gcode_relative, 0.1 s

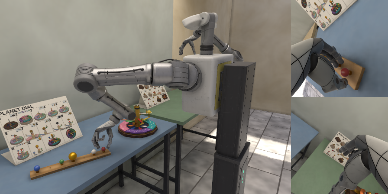R 409 -525 522, 0 0 -100, 100 0 0, 104, tips 9 -10 133, 25 112 135, 7 113 135, -11 113 131. L 494 328 51, -23 30 -92, -77 -63 -1, 38, tips 14 -24 134, 25 -78 135, 7 -78 135, -11 -43 72. Base. Camera -329 1010 611, 58 -77 -26, -80 -60 -1

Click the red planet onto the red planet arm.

T2 G91 G1 X-0.5 Y-0.3 Z-2.7 A0.0 B0.0 C0.0 S35.6
T2 M100 (thumb) 1.1 -1.8 0.7
T2 M100 (index) 0.0 2.5 0.0
T2 M100 (middle) 0.0 2.6 -0.3
